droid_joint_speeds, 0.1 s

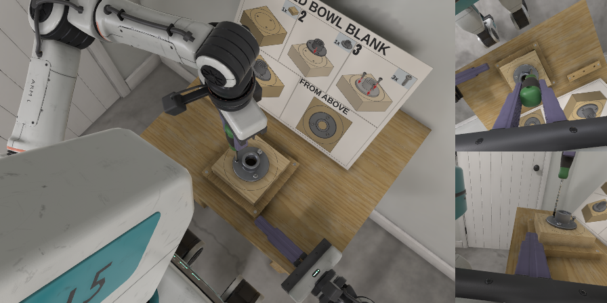R joints 38 74 -75 128 -20 28 -111, 306 -53 851, 9 98 -17, 100 -9 0, 0. L joints 114 27 -82 102 115 -103 -119, 380 79 1017, 1 0 -100, 33 95 0, 31. Torso joints 257. Base. Camera 196 -101 1641, 23 25 -94, 65 -76 -5

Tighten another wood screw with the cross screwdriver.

[0.00, 0.00, 0.00, 0.00, 0.00, 0.00, 0.00, 1.00, -0.04, 0.01, 0.05, 0.02, -0.02, -0.02, -0.24, 1.00, 0.000, 0.000, 0.000, 0.00]
